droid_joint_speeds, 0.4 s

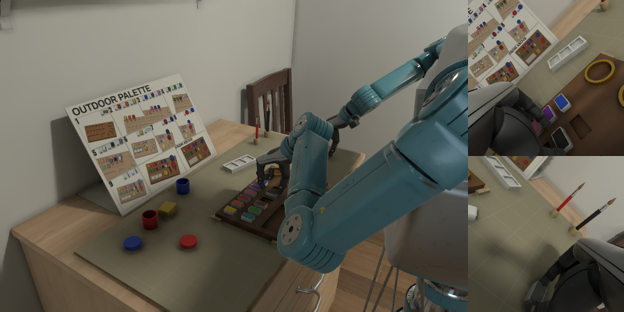R joints 65 76 -94 125 22 -53 79, 419 -324 28, 0 0 -100, 100 -5 0, 15, tips 15 25 125, 15 66 126, 6 43 74. L joints 39 10 -60 110 1 -98 60, 445 11 50, 0 0 -100, -100 1 0, 21, tips 15 -22 124, 15 -71 125, 6 -45 62. Torso joints 303. Base. Camera 88 742 554, 49 -75 -45, -84 -55 0

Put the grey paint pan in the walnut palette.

[0.12, -0.08, 0.03, 0.16, 0.12, -0.25, 0.00, 1.00, 0.005, 0.041, -0.015, 0.006, -0.036, -0.016, 0.000, 0.000, -0.010, 0.17, 0.23, 0.28, -0.10, 0.30, 0.13, -0.16, 0.72, 0.000, 0.009, 0.000, 0.000, -0.012, 0.000, 0.000, 0.003, 0.023, 0.001, 0.000, 0.000, 0.000]
